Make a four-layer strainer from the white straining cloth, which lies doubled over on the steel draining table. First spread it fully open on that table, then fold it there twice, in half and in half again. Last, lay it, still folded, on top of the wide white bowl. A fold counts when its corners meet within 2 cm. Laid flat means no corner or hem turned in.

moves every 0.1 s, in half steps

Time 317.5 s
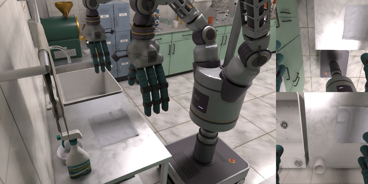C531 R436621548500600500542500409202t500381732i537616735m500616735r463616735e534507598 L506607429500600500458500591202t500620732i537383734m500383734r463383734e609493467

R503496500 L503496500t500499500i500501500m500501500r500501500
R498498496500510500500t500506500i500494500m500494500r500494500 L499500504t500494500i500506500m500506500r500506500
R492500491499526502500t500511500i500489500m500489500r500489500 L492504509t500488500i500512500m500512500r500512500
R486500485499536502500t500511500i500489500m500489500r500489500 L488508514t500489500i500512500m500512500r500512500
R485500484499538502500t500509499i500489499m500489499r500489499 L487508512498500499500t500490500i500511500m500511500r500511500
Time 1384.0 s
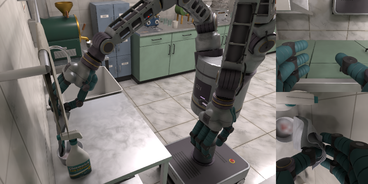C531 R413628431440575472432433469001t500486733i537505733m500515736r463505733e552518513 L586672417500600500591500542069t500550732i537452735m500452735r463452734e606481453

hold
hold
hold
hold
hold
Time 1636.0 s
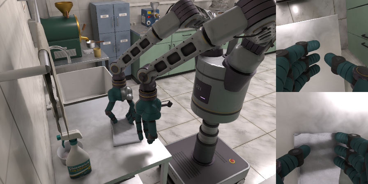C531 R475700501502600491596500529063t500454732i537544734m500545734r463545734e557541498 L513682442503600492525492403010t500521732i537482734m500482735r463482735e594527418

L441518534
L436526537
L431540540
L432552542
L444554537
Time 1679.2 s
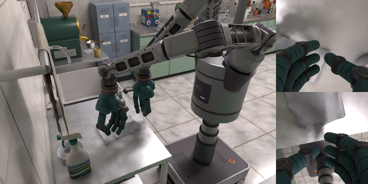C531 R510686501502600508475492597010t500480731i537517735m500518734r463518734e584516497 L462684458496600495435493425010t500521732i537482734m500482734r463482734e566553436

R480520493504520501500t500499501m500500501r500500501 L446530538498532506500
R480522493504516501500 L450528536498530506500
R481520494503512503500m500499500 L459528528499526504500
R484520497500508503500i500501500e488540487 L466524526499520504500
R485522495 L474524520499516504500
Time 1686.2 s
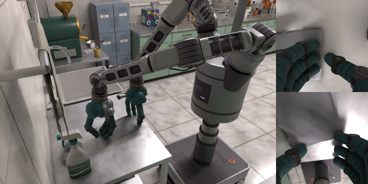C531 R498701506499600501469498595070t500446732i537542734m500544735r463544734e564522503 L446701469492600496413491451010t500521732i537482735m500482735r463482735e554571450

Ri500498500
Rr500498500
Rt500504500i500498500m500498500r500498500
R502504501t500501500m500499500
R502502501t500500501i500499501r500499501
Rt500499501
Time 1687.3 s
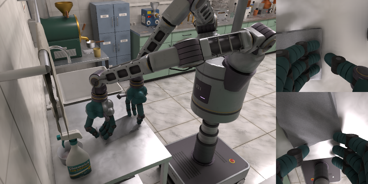C531 R498699506499600502469497595060t500452732i537540734m500540735r463540735e565521502 L446701469492600496413491451010t500521732i537482734m500482735r463482735e554571450

R502474501
R502466501
R502462501i500506500m500506500r500506500 Lm500499500
R502470501
Ri500506500
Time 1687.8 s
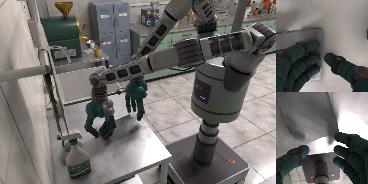C531 R498692506499600502469498595065t500452732i537544734m500544735r463545735e568516503 L446701469492600496413491451010t500521732i537482734m500482734r463482735e554571450

hold
Li500499501
hold
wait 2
R503496500
hold
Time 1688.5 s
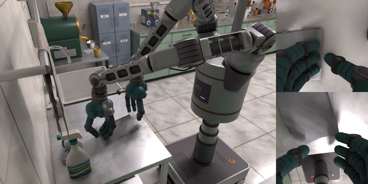C531 R498692506499600502469497595066t500452732i537546734m500545735r463546735e569516503 L446701469492600496413491451010t500521732i537482735m500482734r463482735e554571450

hold
hold
R507490501500488500500 L502492501
R511482499498476499500t500502500i500499500m500498500r500498500 L503482503
R515480497497470500500i500498500e495482515 L503476503i500499500m500500501
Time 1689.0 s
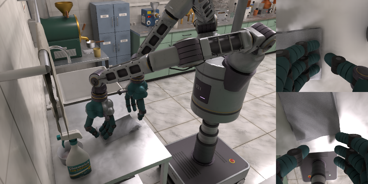C531 R500690505499600502461498592065t500452732i537546734m500545735r463546735e569514505 L446700469492600496413491451011t500521732i537482735m500482734r463482735e554570449

R514482499497468500500i500499500r500499500e494486513 L503478503i500500499m500501500r500501500
R515488497498468499500t500504499i500497499m500497499r500497499 L502484501i500501499m500501500
R511492496500468500500t500501500i500499500m500500499r500499500
R510496495502466501500m500501500
R512498495502464504500t500499501m500501501 L502496501
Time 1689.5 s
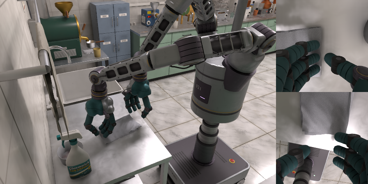C531 R503688504498600501435498576061t500454731i537544734m500543734r463543734e568509508 L446697469492600496413491451010t500521732i537482734m500482735r463483735e555569449

R514498493500464506500
R515498495500462506500
R514500493502462507500
R512500495503464505500
R512500495502464504500
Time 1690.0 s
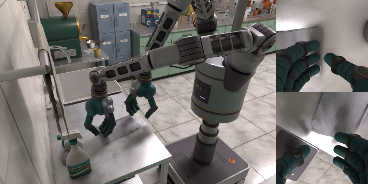C531 R505689502491600501413492548062t500453732i537544734m500544735r463543735e569505511 L446697469492600496413491451010t500521732i537482734m500482735r463483735e555568449

R512500492502464504500
R511502494500464506500
R514502493500464506500
R512502495500462506500
R510502495500464506500
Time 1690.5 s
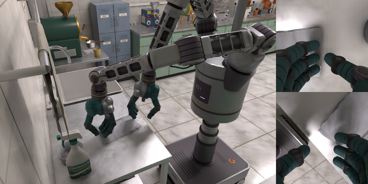C531 R508690500486599499402486515062t500453732i537544734m500544735r463543735e566502515 L446697469492600496413491451010t500521732i537482734m500482735r463483735e555568449

R511504496502464504500
R511504494502464504500
R511504494500464506500
R511504494500464506500
R511506496500468506500
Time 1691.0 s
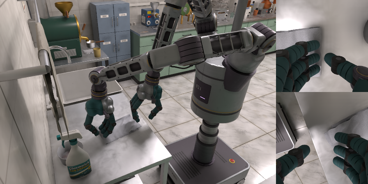C531 R510692498482598495404481481062t500453732i537544734m500544735r463543735e561501519 L446697469492600496413491451010t500521732i537482734m500482735r463483735e555568449

R508506497502472504500
R507506498500476503500
R506506500500478503500
R504506501500484503500
R503508500499490502500t500499500i500501500m500501500r500501500
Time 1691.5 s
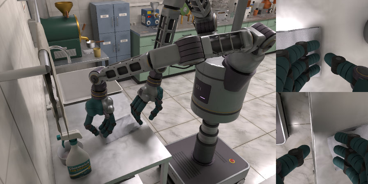C531 R512694497480598492411478460062t500453732i537544734m500544735r463543735e558502521 L446697469492600496413491451010t500521732i537482734m500482735r463483735e555568449

R501510498499496502500
R502512501497498503500
R500514500497500503500
R499516502
R496518499499500502500
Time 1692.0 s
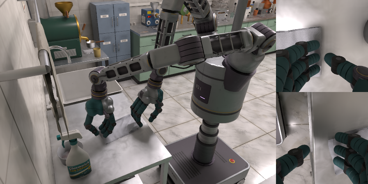C531 R511699496478597490412476458063t500453732i537545734m500544735r463544735e554506520 L446697469492600496413491451010t500521732i537482734m500482735r463483735e555568449

R496518499
R499510502499500502500
hold
R502496501
hold
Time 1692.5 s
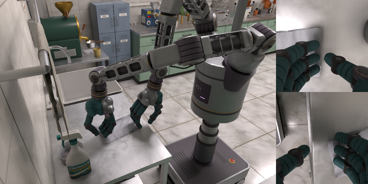C531 R510701496477597490413475459063t500453732i537545734m500544735r463544735e552508520 L446697469492600496413491451010t500521732i537482734m500482735r463483735e555568449

hold
hold
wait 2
L503496500
hold
hold
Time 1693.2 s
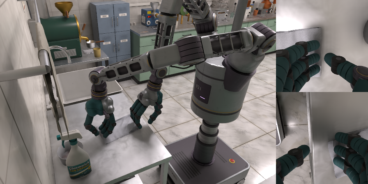C531 R510702496477597490413475459063t500453732i537545734m500544735r463544735e552509520 L446697469492600496413491451010t500521732i537482734m500482735r463483735e555568449

hold
R502500501
R502504501
R502508501
R502506501
R502506501
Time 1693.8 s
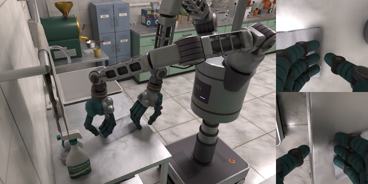C531 R510703496477597490413475459063t500453732i537545734m500544735r463544735e551510519 L446697469492600496413491451010t500521732i537482734m500482735r463483735e555568449

R502506501 L503496503
hold
L502498501
hold
hold
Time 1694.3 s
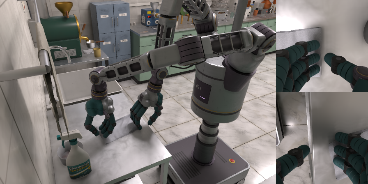C531 R510704496476596489413474459063t500453732i537545734m500544734r463544734e551511519 L446697469492600496413491451010t500521732i537482734m500482735r463483735e555569449

R505504504500500500500t500502500i500498500m500498500r500498500 L509496505
R508506507497500503500t500503499i500499500m500499500r500499500 L516496506
R510506506498500506500t500505499i500498500m500498500r500498500 L520496507e504506490
R510506506496500507500t500505500i500496500m500495500r500496500 L519496509
R513504506496500507500i500496500r500495500 L518496507
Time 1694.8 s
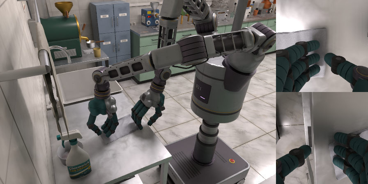C531 R511705496470594487415467460058t500457732i537542734m500543734r463542734e551512518 L449697470492600495413490451010t500521732i537482734m500482735r463483735e556567446

R512504508496500507500t500504500i500496500r500495500e483514504 L518496507
R510504506495500509500t500504500i500496500m500495500r500495500e482518503 L519496509
R510504506494500510500t500505500i500496500m500495500r500495500e484520497 L519498509
R512504508494500510500i500496500m500495500r500495500 L519496506
R512504508492500512500t500504500i500496500m500495500r500495500 L519496506
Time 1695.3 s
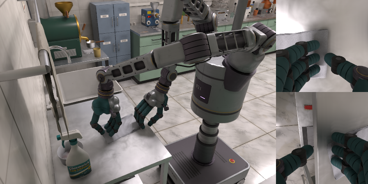C531 R513705497461590482418457461047t500463732i537536734m500538735r463537735e549515517 L454697472491600495413490451010t500521732i537482734m500482735r463483735e558564443

R512504508494500513500t500504500i500496500m500495500r500495500 L518496507
R512504508493500515500t500504500i500496500m500495500r500495500 L519496509
R512504505491500516500t500504501i500496501m500495500r500494500 L519496509
R513504506491500516500t500504501i500496501m500495500r500494500 L519498509
R513504506491500519500t500505500i500495500m500494500r500494500 L518498507
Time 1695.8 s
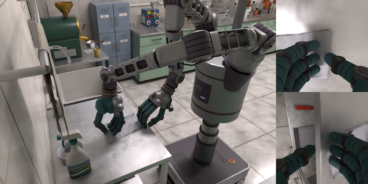C531 R516706498448582477426443465035t500469732i537530735m500532735r463531735e549523512 L458697473491600496413490451010t500521732i537482734m500482735r463483735e560561441

R512504508490500521500t500505500i500494500m500494500r500494500 L519496506
R512506505487500524500i500495500m500494500r500494500 L519496506
R512506508487500524500t500504500i500495500m500494500r500493500 L519496509
R512506508488500526500t500502499i500499499m500498499r500497499 L518498510
R510506506488500526500t500505499i500497499m500497499r500496498 L516496509
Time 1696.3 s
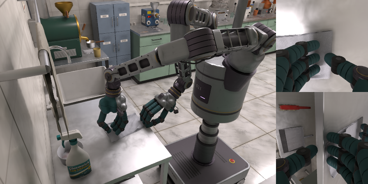C531 R518707499433567469439426471024t500474732i537524734m500526735r463525735e553540501 L463697475491600496413490451010t500521732i537482734m500482735r463483735e562559439

R507504504491500519500t500501500i500499500m500496500r500497499 L512496505
Rm500496500
Rr500497500
Rm500497499
R503498503m500497499
